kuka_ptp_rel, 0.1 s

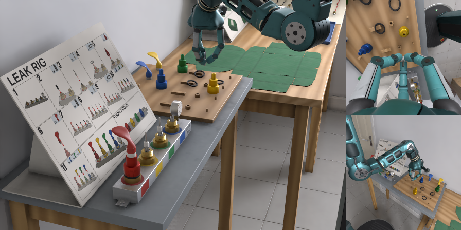R joints 35 -2 117 -16 -78 -158, 338 -221 119, -1 -1 -100, -51 86 0, 6, tips 0 -11 152, 9 5 152, -11 6 152. Torso joints 842. Base. Camera 262 1167 605, 11 -90 -43, -99 -12 0

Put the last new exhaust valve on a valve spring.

PTP_REL {A1 -4.44, A2 -1.36, A3 1.53, A4 -1.43, A5 -0.61, A6 1.91}
GRIP(0.0)
